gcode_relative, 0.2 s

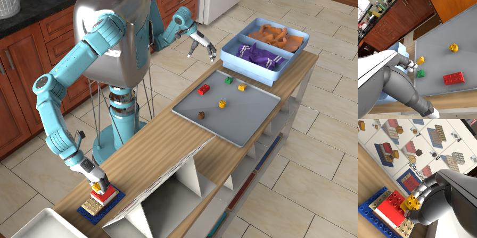R 167 -719 893, 1 0 -100, 94 -33 1, 28, tips 16 22 124, 21 67 124, 4 63 126. L 404 65 950, 0 0 -100, -100 0 0, 96, tips 15 12 123, 21 -106 124, 4 -106 125. Base. Camera 554 -1336 1915, -12 70 -71, 98 20 3

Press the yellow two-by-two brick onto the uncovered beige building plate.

T1 G91 G1 X-14.1 Y-25.6 Z-0.3 A0.1 B0.0 C-3.5 S13.2
